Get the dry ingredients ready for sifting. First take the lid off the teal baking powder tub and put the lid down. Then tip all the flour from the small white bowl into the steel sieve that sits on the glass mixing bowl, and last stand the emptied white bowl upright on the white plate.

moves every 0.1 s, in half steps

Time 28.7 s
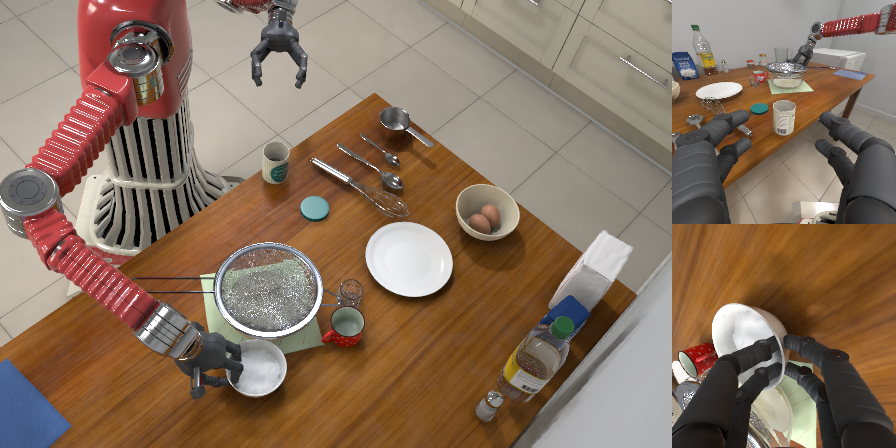C555 R481827385544590506411545487000t518492646i518506646m482505646r482492646e394764434 L499802561502524403400500498078t518547646i518453647m482453646r482547647e463833677

R499484482i500467477m500465476r500537475
R496482479t500526484i500466476m500464475r500538474
R496478477t501527482i500464473m500462472r500540471
R497470475t501530480i500461469m500459468r500543467
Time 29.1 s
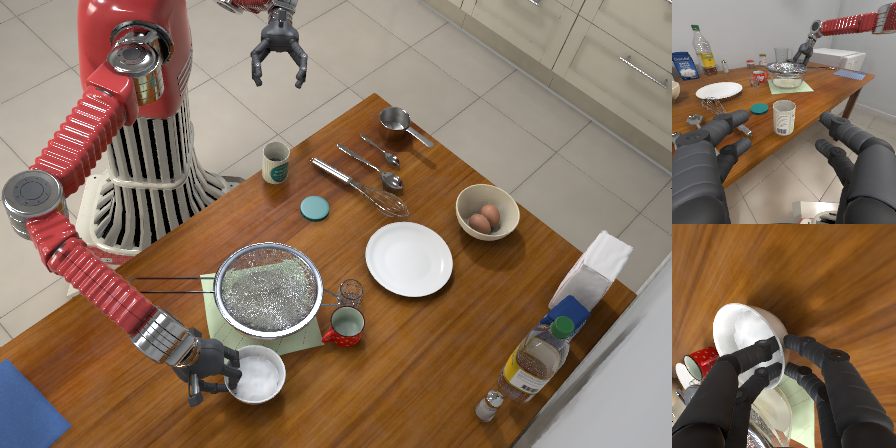C555 R481825381544590506411544487000t518493646i518506646m482505646r482492646e396764433 L499802561502524403400500498078t518547646i518453647m482453646r482547647e463833677

R498454478t501531479i500459467m500457466r500544465
R495440485
R498426495e503496499
R500418504
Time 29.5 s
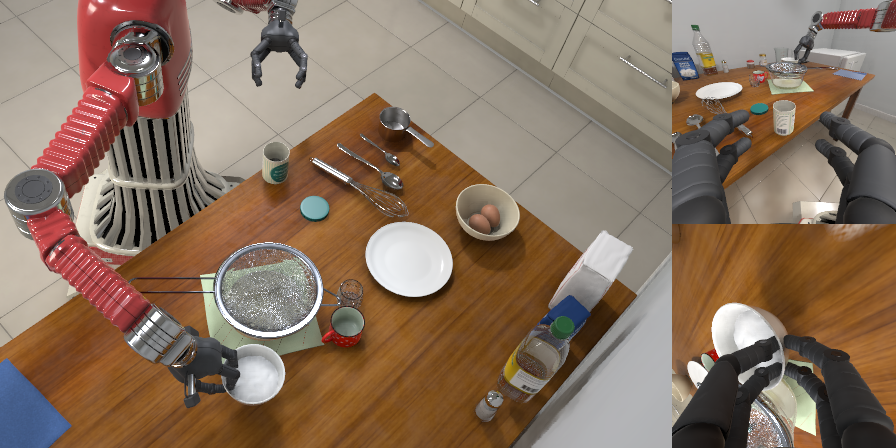C555 R481816377544590506411544487000t518493646i518506646m482505646r482492646e398762432 L499802561502524403400500498078t518547646i518453647m482453646r482547647e463833677

R503420510
R499428513
R500438511
R501448509501500498500
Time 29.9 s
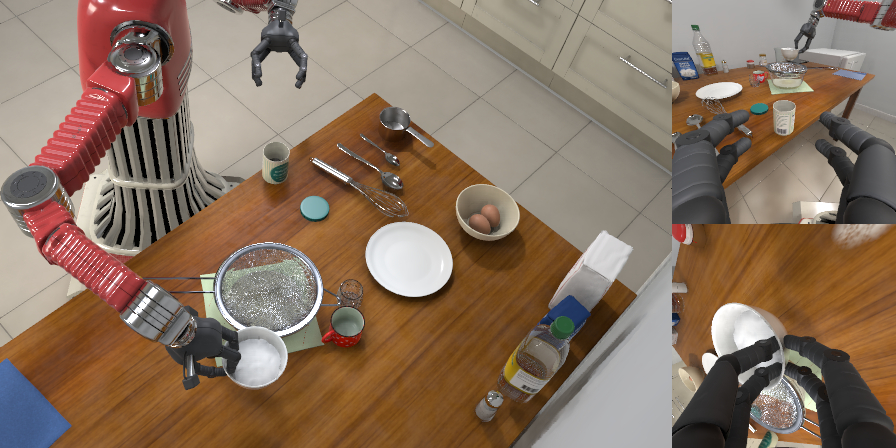C555 R481800379544590506411544487000t518493646i518506646m482505646r482492646e397760432 L499802561502524403400500498078t518547646i518453647m482453646r482547647e463833677

R500468504
hold
hold
hold
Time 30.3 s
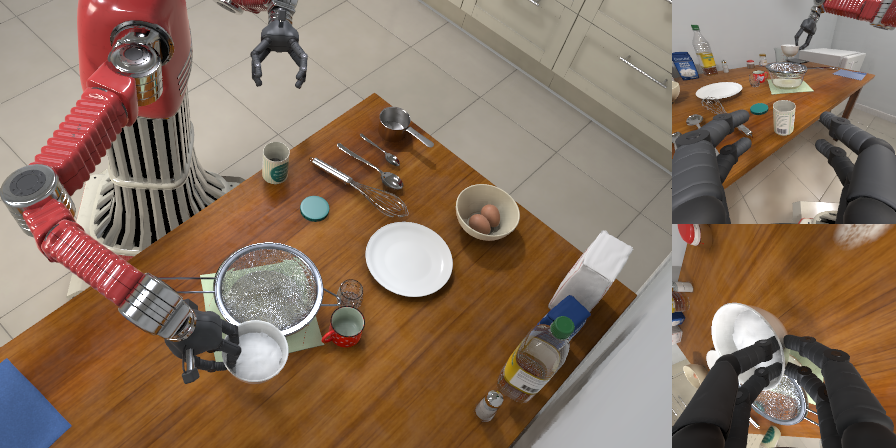C555 R481796380544589506411545487000t518493646i518506646m482505646r482492646e398759432 L499802561502524403400500498078t518547646i518453647m482453646r482547647e463833677

R499494502
hold
R498494504500502500500
R494492519500506504500
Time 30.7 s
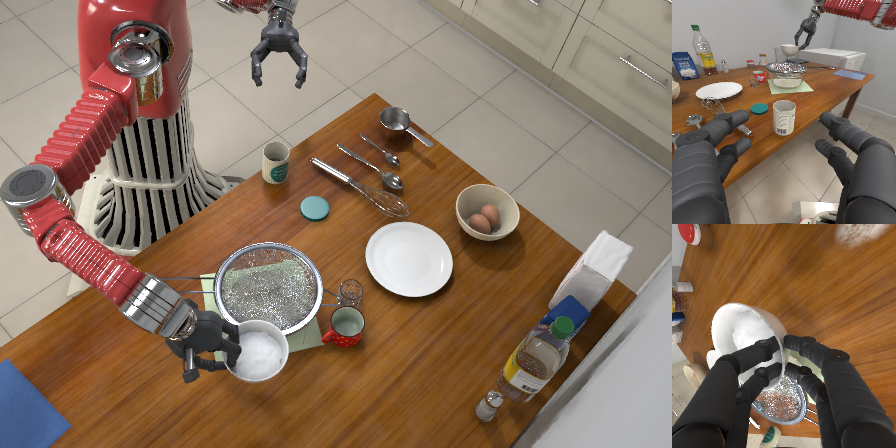C555 R481796380544590506411544488000t518493646i518506646m482505646r482492646e398759432 L499802561502524403400500498078t518547646i518453647m482453646r482547647e463833677

R490488539503512510500e480498507
R489484558507516516500e479494509
R491482565507518520500e487488505
R492480577508520523500e492484503
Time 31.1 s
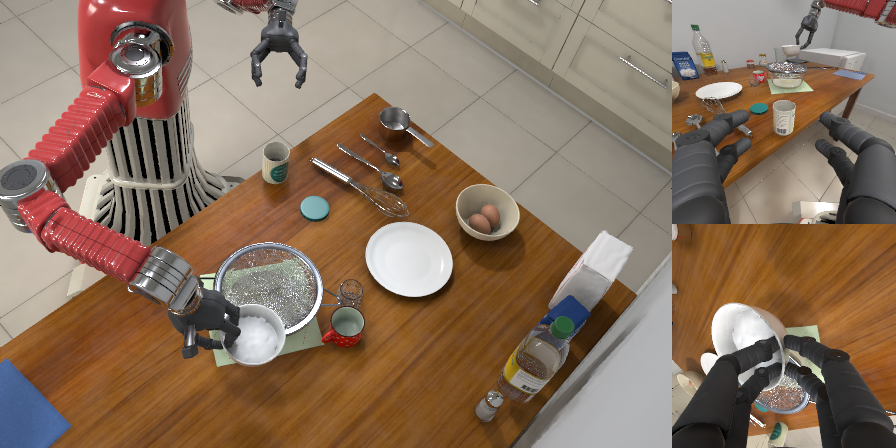C555 R479794391534594505406534499000t518493646i518506646m482505646r482492646e394757434 L499802561502524403400500498078t518547646i518453647m482453646r482547647e463834677

R492480583510524523500
R491480585512526524500
R496480585514528525500
R502482581514528523500
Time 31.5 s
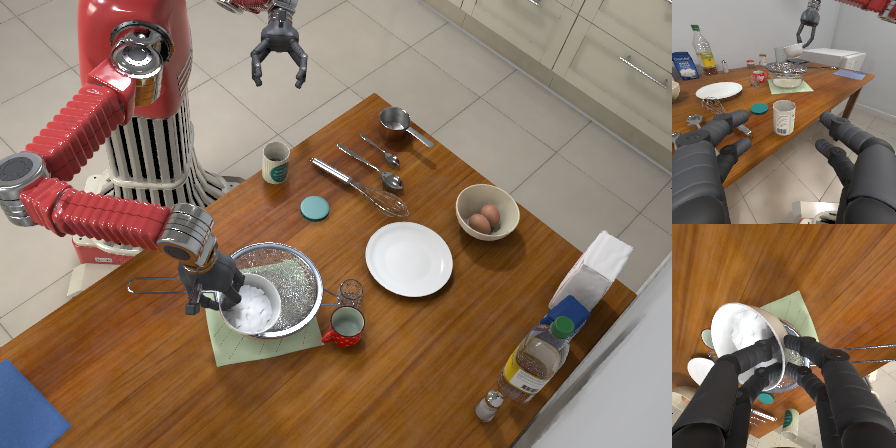C555 R478791406520598506403519516000t518493646i518506646m482505646r482492646e394753434 L499802561502524403400500498078t518547646i518453647m482453646r482547647e463833677

R506484574514530519500e523498492
R509484573515532517500
R511486569515532515500
R511486567515532515500i500459466m500458467e521480496
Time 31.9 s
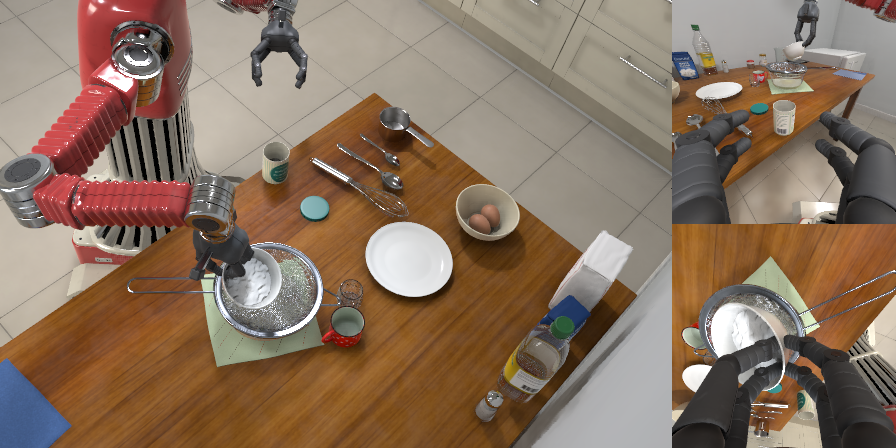C555 R479788424507599514409501541000t518493646i518506646m482505646r482492646e398752433 L499802561502524403400500498078t518547646i518453647m482453646r482547647e463833677

R511486563517534516500e519480497
R512488559518532514500e521488496
R515488558517532511500
R515488554518532509500
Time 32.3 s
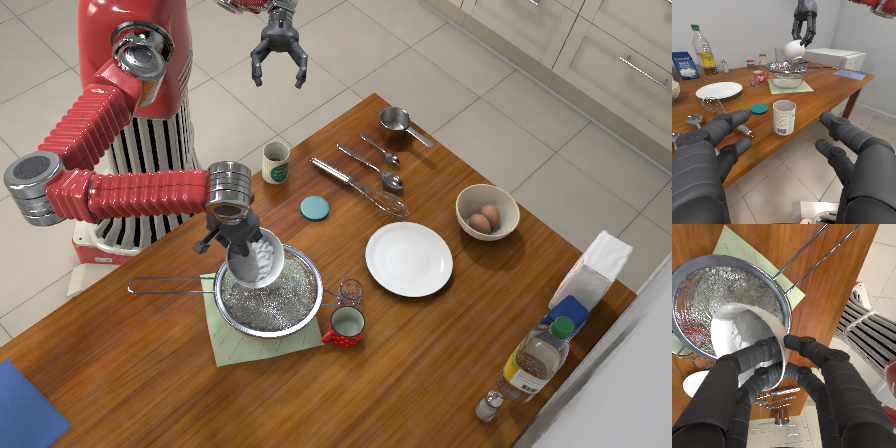C555 R482787437502597525422485561000t518493646i518506646m482505646r482492646e402749432 L499802561502524403400500498078t518547646i518453647m482453646r482547647e463834677

R514488549520532510500
R516488539522532509500
R519488527524530510500
R520486508527526509500
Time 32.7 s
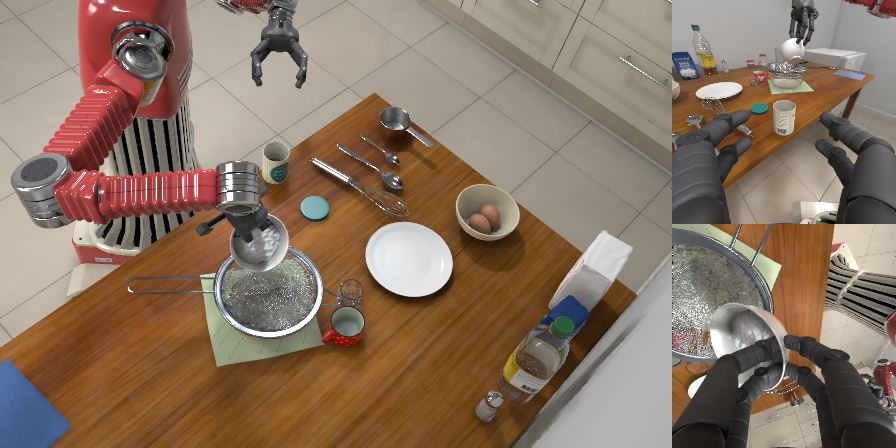C555 R486785446502592539440470574000t518493646i518506646m482505646r482492646e405750431 L499802561502524403400500498078t518547646i518453647m482453646r482547647e463834677

R520488493530522510500
R520488482531522508500
R518490482532520507500
R517490481531520504500
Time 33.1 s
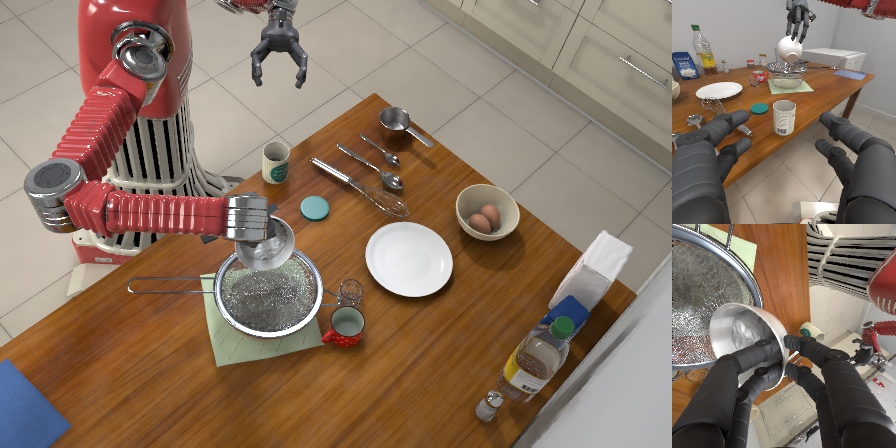C555 R490783445504583556453452574000t518493646i518506646m482505646r482492646e410751430 L499802561502524403400500498078t518547646i518453647m482453646r482547647e463834677

R515492480527520502500
R513492479527520502500
R511490479527518502500
R507492477527518502500
